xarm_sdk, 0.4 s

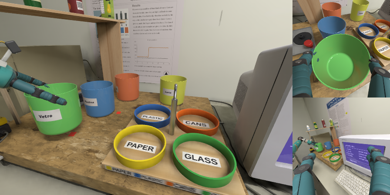R 346 -343 304, 54 84 -7, 83 -55 -13, 126, tips 0 -75 146, 12 74 147, -12 74 147. L 352 460 142, 75 -14 -65, -19 -98 0, 121, tips 0 70 146, 12 -68 148, -12 -66 147. Base. Head 30 23. Camera 188 47 281, 80 46 -39, 50 -86 0
right.set_servo_cartesian([345.6, -342.8, 304.2, -118.5, -81.2, -4.8])
right.set_gripper_position(850)
right.move_thumb(0.0, -74.9, 145.6)
right.move_index(11.5, 73.6, 146.7)
right.move_middle(-11.5, 73.6, 146.7)
left.set_servo_cartesian([351.5, 460.2, 142.3, -180.0, -49.6, -10.7])
left.set_gripper_position(813)
left.move_thumb(0.0, 70.4, 146.2)
left.move_index(11.5, -68.3, 147.6)
left.move_middle(-11.5, -66.1, 146.8)
base.move(0.0, 0.0, 0.0)
head.move(30.2, 23.0)

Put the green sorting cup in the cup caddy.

right.set_servo_cartesian([345.9, -343.0, 303.7, -118.3, -81.2, -5.0])
left.set_servo_cartesian([392.3, 383.6, 167.5, -180.3, -49.9, -24.7])
left.set_gripper_position(712)
left.move_thumb(0.0, 56.9, 150.0)
left.move_index(11.5, -56.9, 150.4)
left.move_middle(-11.5, -47.3, 149.7)
base.move(-0.2, 0.2, 0.0)
head.move(30.2, 22.9)
